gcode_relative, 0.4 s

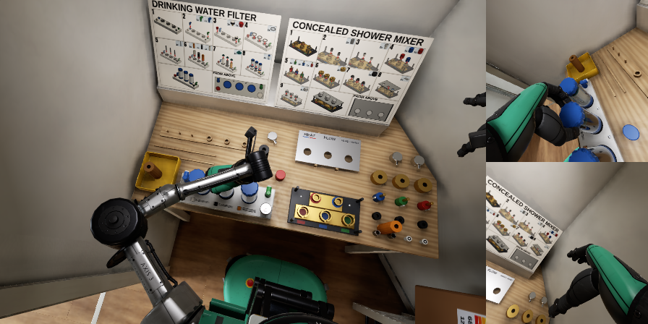R 585 -208 465, 21 0 -98, 98 0 21, 96, tips 15 -12 123, 21 106 124, 4 106 125, -13 107 122, -28 104 102. L 399 317 185, 0 0 -100, 25 -97 0, 47, tips 16 -15 124, 24 -78 125, 6 -77 125, -10 -43 56, -22 -42 51. Base. Camera 204 191 1023, 30 9 -95, 25 -97 -1

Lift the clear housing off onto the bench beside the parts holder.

T2 G91 G1 X-1.5 Y0.6 Z14.9 A0.0 B0.0 C-3.6 S32.3
